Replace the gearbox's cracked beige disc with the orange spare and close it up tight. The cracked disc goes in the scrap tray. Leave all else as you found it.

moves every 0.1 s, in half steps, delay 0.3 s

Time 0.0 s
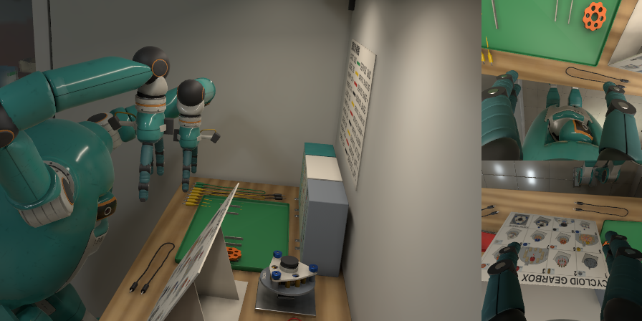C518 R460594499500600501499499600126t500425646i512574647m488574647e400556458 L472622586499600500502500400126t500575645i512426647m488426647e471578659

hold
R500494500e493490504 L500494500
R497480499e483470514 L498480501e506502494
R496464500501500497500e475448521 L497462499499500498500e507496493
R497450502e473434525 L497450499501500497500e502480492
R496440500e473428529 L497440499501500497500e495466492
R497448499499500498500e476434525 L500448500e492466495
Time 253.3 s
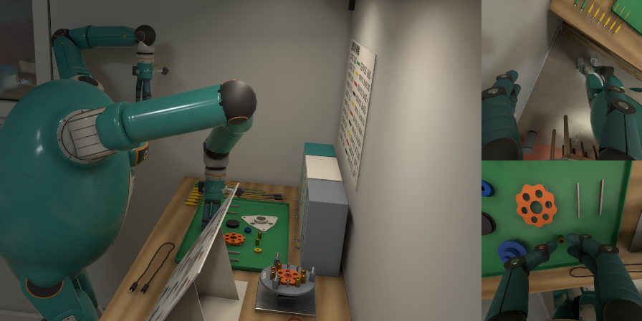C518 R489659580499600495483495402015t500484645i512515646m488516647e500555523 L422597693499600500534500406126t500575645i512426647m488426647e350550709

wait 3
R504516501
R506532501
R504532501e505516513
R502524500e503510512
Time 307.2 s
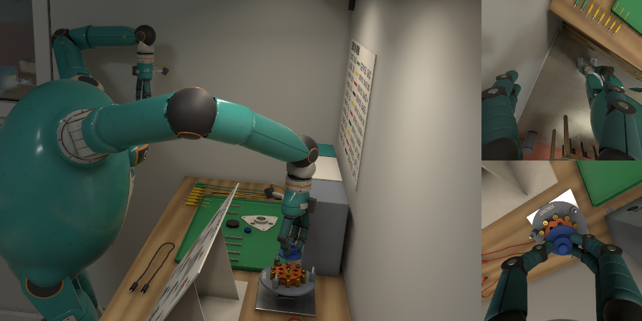C518 R538640519500600500555500583022t500481645i512519646m488519646e480553480 L422597693499600500534500406126t500575645i512426647m488426647e350550709

hold
hold
hold
hold
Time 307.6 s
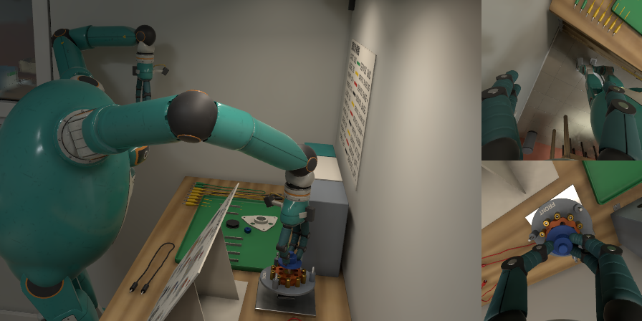C518 R538643519500600500555500583022t500481645i512519646m488519646e481554481 L422597693499600500534500406126t500575645i512426647m488426647e350550709

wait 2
R500514500500500502500
R498526499
R500528498500500502500
R500522500
R500512500
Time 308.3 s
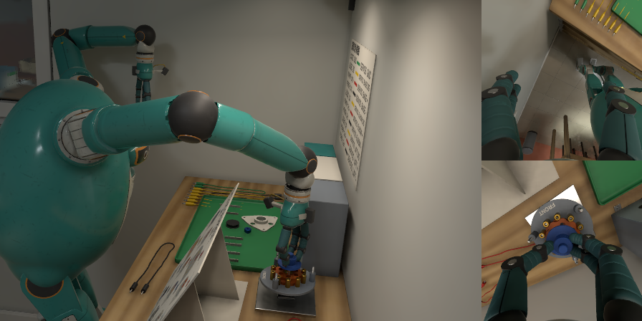C518 R538646519499600500555501583022t500481645i512519646m488519646e482555481 L422597693499600500534500406126t500575645i512426647m488426647e350550709

hold
R500500500
hold
hold
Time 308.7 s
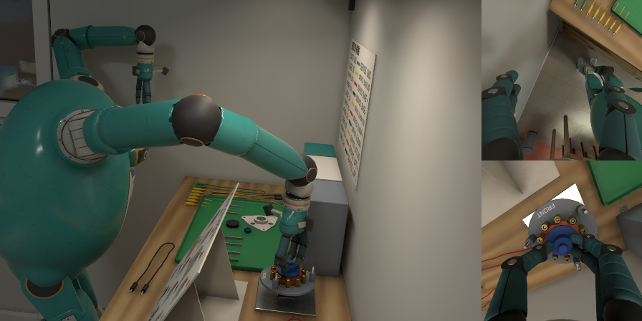C518 R538649519499600500555501583021t500481645i512519646m488519646e483556482 L422597693499600500534500406126t500575645i512426647m488426647e350550709

Rt500507497i500494498m500494498
Rt500502499i500498499m500498499
Rt500499500i500501500m500501500
Rt500498500i500502500m500502500
Rt500497500i500503500m500504500
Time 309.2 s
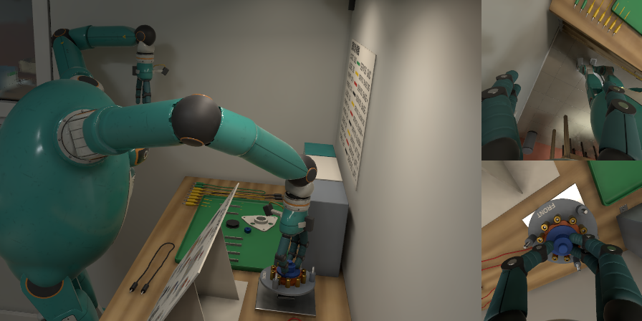C518 R538649519499600500555501583022t500480645i512519646m488519646e483556482 L422597693499600500534500406126t500575645i512426647m488426647e350550709

Rt500496500i500504500m500505500
Rt500488500i500512500m500512500
Rt500488500m500511500
Ri500509500
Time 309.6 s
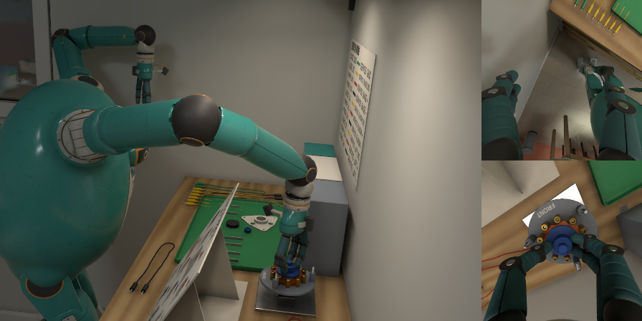C518 R538649519499600500555501583029t500477645i512522646m488523646e483556482 L422597693499600500534500406126t500575645i512426647m488426647e350550709

Rt500496500
hold
Rm500501500
hold
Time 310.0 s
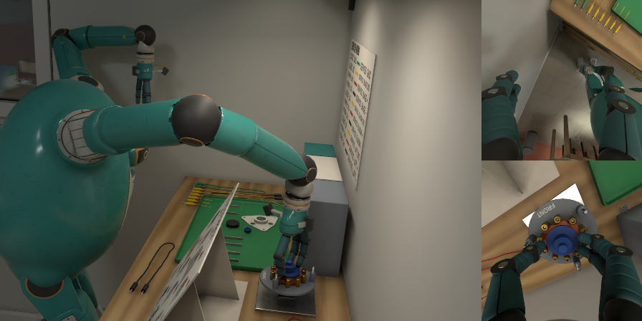C518 R538649519499600500555501583051t500465645i512534647m488534647e483556482 L422597693499600500534500406126t500575645i512426647m488426647e350550709

hold
R500496500
R500484500
R499472502
R496466509500498500500
R492468518500496500500
R487478546500492500500e506480517
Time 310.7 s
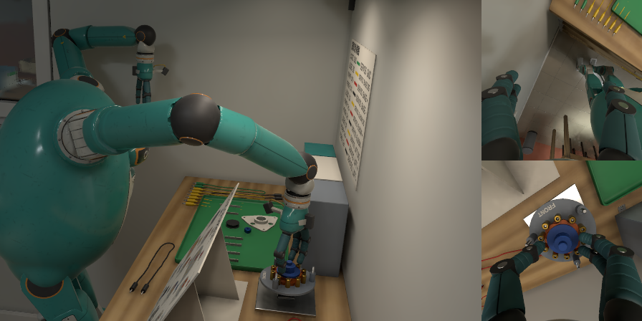C518 R538646519499600500555500583051t500465645i512534647m488534647e482555481 L422597693499600500534500406126t500575645i512426647m488426647e350550709

R481488577500486500500
R477494602500480500500
R477498617500478500500
R476500623502476500500
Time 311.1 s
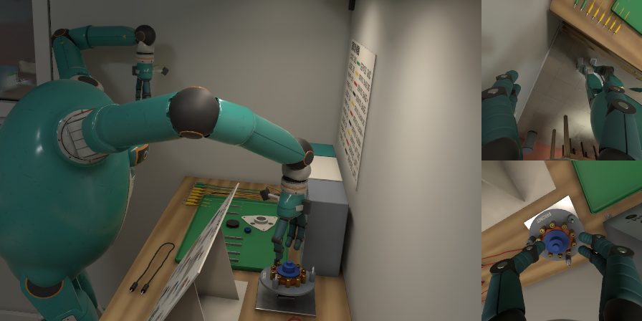C518 R535641529499600500550500587051t500465645i512534647m488534647e483552484 L422597693499600500534500406126t500575645i512426647m488426647e350551709

R479504625502476500500
R481506624502476500500e538492590
R483508626502476500500e535498594
R483510626502474500500e532508597
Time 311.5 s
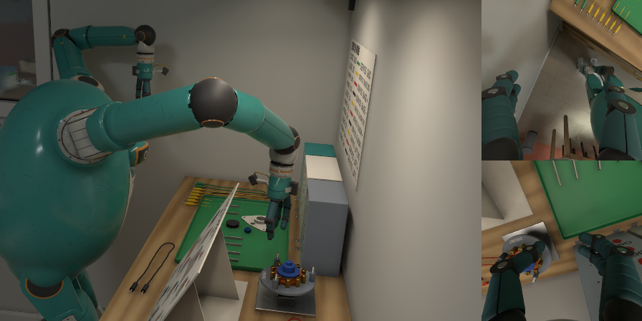C518 R530641555499600501533500594051t500465645i512534647m488534647e492550499 L422597693499600500534500406126t500575645i512426647m488426647e350551709

R485516625502474500500e528516600
R487516625502476500500
R488524622502476500500
R495528623502474500500
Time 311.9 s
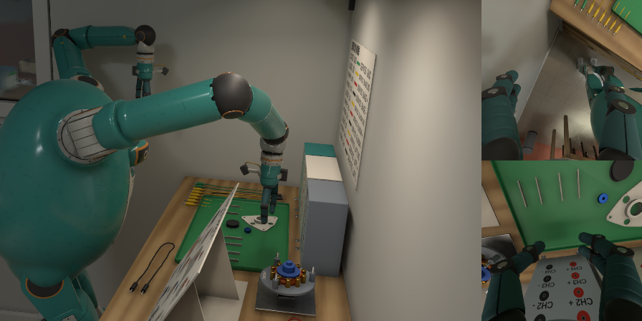C518 R526643583499600501515499599051t500465645i512534647m488534647e498551521 L422597693499600500534500406126t500575645i512426647m488426647e350550709

R498538618502476500500
R504546602502478500500
R512552582503480497500
R516548550503486497500
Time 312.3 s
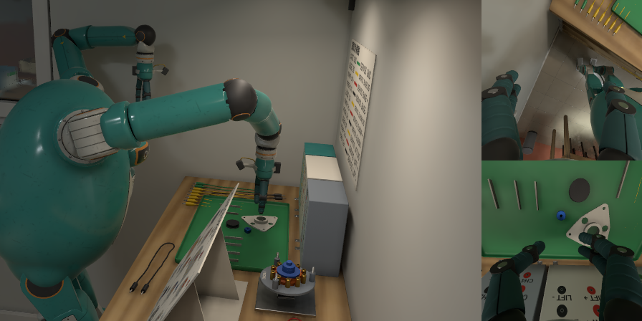C518 R524650610498600502496498600051t500465645i512534647m488534647e501560545 L422597693499600500534500406126t500575645i512426647m488426647e350551709

R514538523501492498500
R510520508
hold
R502500500
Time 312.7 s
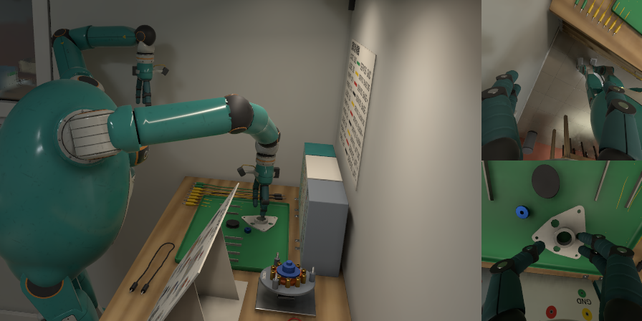C518 R527660622499600503485497599051t500465645i512534647m488534647e500571557 L422597693499600500534500406126t500575645i512426647m488426647e350551709

R500500500500498500500
hold
hold
hold
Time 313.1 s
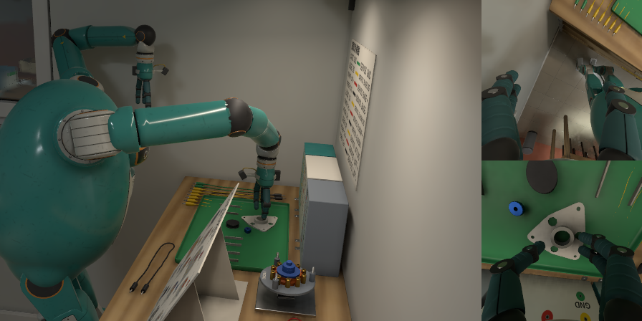C518 R527661622499600503484497599051t500465645i512534647m488534647e500572558 L422597693499600500534500406126t500575645i512426647m488426647e350550709

R500516500
R500532500
R500534500
R500522502
R500510500
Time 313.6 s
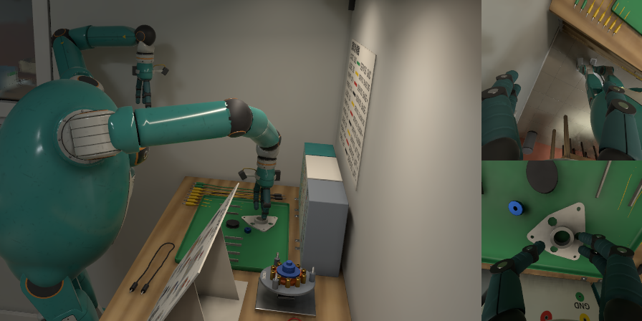C518 R527663623499600503484497599051t500465645i512534647m488534647e500574558 L422597693499600500534500406126t500575645i512426647m488426647e350550709

R500504500
hold
hold
Rt500508500i500492500m500492500
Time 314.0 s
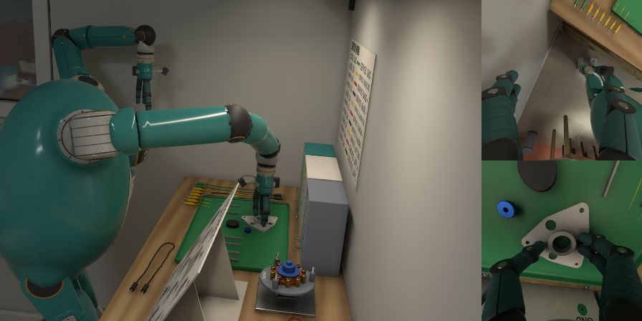C518 R527667623499600503484497599051t500465645i512534647m488534647e500576559 L422597693499600500534500406126t500575645i512426647m488426647e350550709

Rt500512500i500488500m500488500
Ri500488500m500488500
Rt500501500i500499500m500499500
Rt500504498i500496498m500497498
R500504498t500510496i500492497m500494497
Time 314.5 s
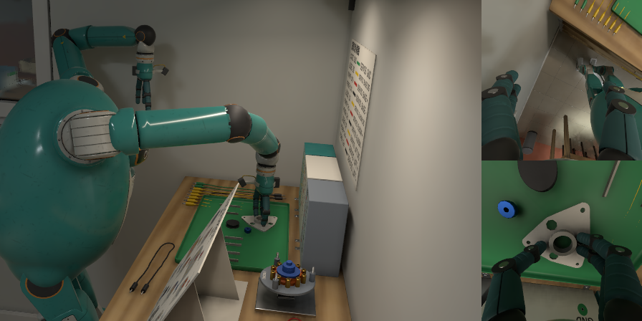C518 R527667623499600502484497599038t500472645i512528647m488527647e500576559 L422597693499600500534500406126t500575645i512426647m488426647e350550709

R500500498t500511496i500491497m500492497
R500494498t500513497i500488498m500490498
R498478499t500510498i500490498m500492499
R493458496502502500500t500508498i500492498m500494499
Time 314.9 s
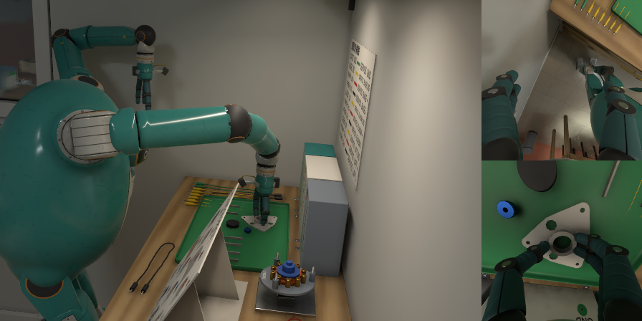C518 R527667623499600502484497599035t500474644i512527646m488526646e500576559 L422597693499600500534500406126t500575645i512426647m488426647e350551709

R483436481500506500500t500508498
R474420459500512500500i500493498
R473416432500516500500t500509497i500492498
R480420410500518500500t500511497i500491498m500493498
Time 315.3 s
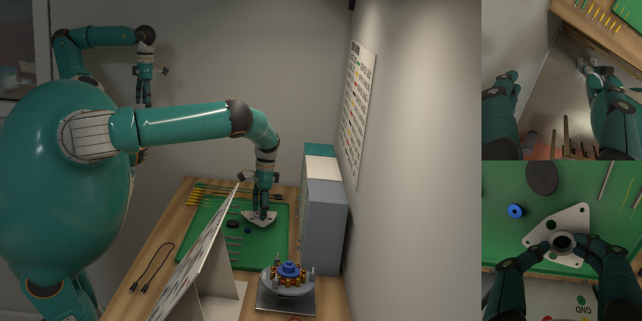C518 R525659621500600503486497599035t500473645i512526646m488525646e500569555 L422597693499600500534500406126t500575645i512426647m488426647e350551709

R489428396499520502500t500512497i500490498m500492498
R497438387499522502500t500513497m500491498
R502448382499524502500t500514496i500488497e476454391
R507454377498524500500m500490498e470464392
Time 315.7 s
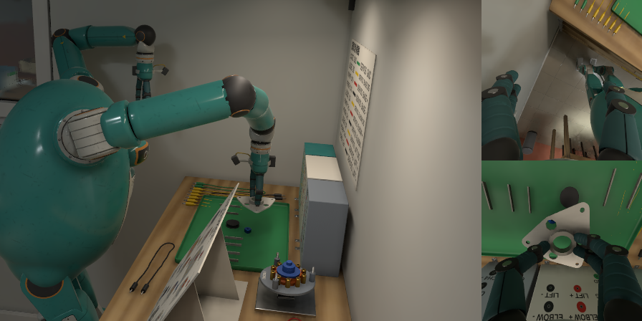C518 R521641603501600503499497600035t500473645i512526646m488525646e500552535 L422597693499600500534500406126t500575645i512426647m488426647e350550709

R511460376498524500500e466478393
R513470375500524502500e462490394
R517476376500524502500t500511497i500490498m500492498e458494403
R519482376498524500500t500509498i500492498m500494498e457506408
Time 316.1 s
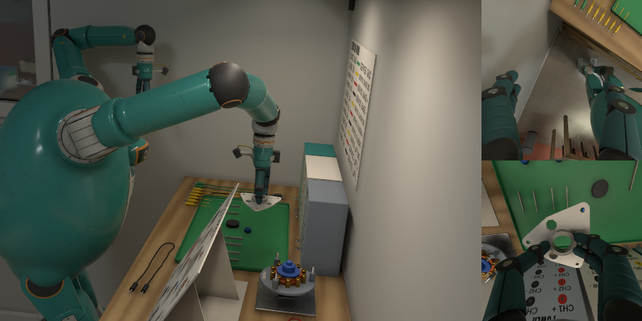C518 R523631576501600503517497598035t500474645i512526646m488525646e493544511 L422597693499600500534500406126t500575645i512426647m488426647e350550709

R523486375498524500500i500491498m500493498e457514414
R525496375500524500500t500510497e455518423
R530510377500524500500t500509497i500492498m500494498
R532526385498524500500
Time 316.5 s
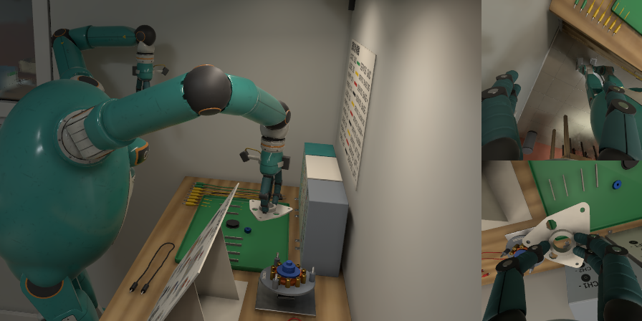C518 R527626549501600503535497594035t500473645i512526647m488525646e484545490 L422597693499600500534500406126t500575645i512426647m488426647e350551709

R532540404498520500500
R531554431500516500500
R526558461500510500500
R517550484498506500500
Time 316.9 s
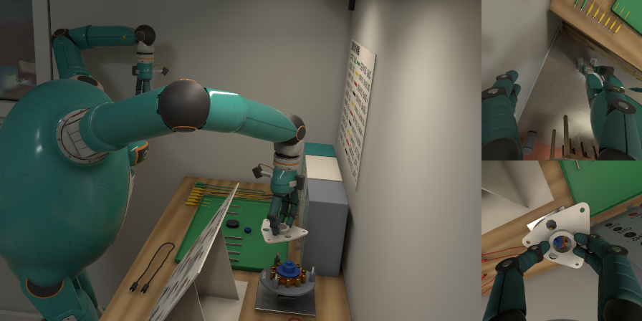C518 R534631524501600503551497586035t500473645i512526647m488525646e477551478 L422597693499600500534500406126t500575645i512426647m488426647e350550709

R509532496m500494499
R502514501500500498500
hold
R500500500
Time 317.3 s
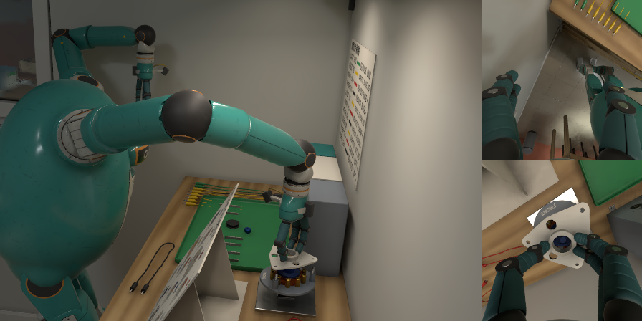C518 R538642519501600502555498583035t500473645i512526647m488525646e480554479 L422597693499600500534500406126t500575645i512426647m488426647e350550709

hold
hold
hold
hold
R500510500498500500500
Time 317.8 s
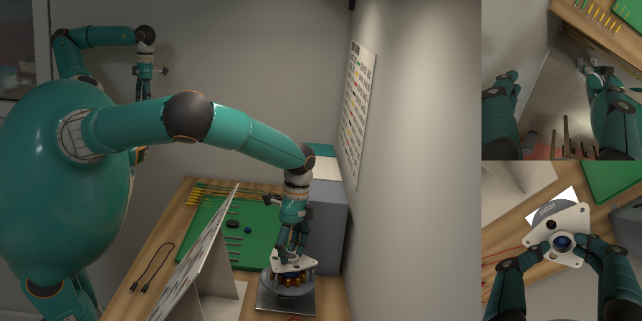C518 R538642519502600502555497583035t500473645i512526647m488525646e479554479 L422597693499600500534500406126t500575645i512426647m488426647e350550709

R500518500496500501500
R502520500
R502516501498500500500
R500514500e509498510
R500512500
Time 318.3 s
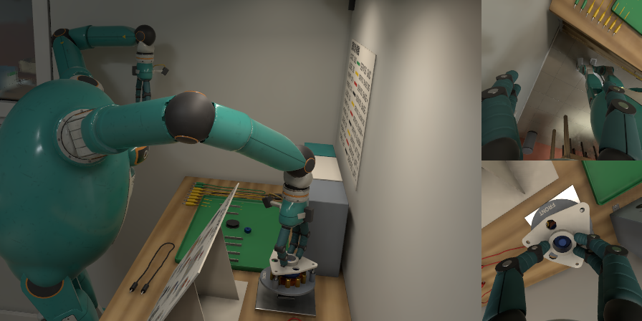C518 R538645519501600501555499583035t500473645i512526647m488525646e481555480 L422597693499600500534500406126t500575645i512426647m488426647e350550709

R500508500
hold
hold
hold
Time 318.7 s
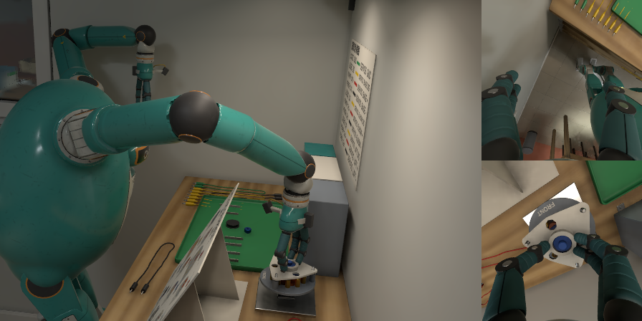C518 R538648519501600500555499583035t500473645i512526647m488525646e482555481 L422597693499600500534500406126t500575645i512426647m488426647e350550709

Rt500505499i500496499m500497499
Rt500499500i500499500m500499500
R500498502t500498500i500502500m500502500
Rt500497500i500503500m500503500
Rt500497500i500504500m500504500
Rt500498500
Rm500503500
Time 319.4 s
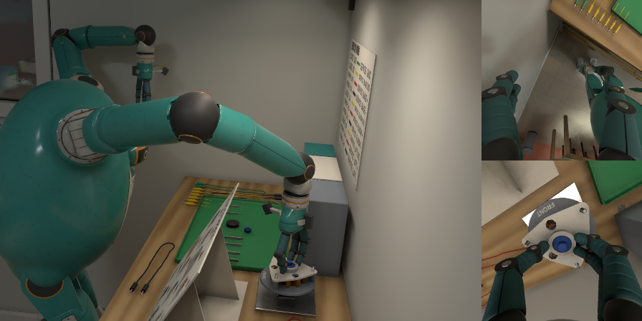C518 R538648519501600500555499583039t500471645i512528647m488526646e482555482 L422597693499600500534500406126t500575645i512426647m488426647e350550709

Rt500499500
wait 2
R500492500
R500476500
R498460511500496500500
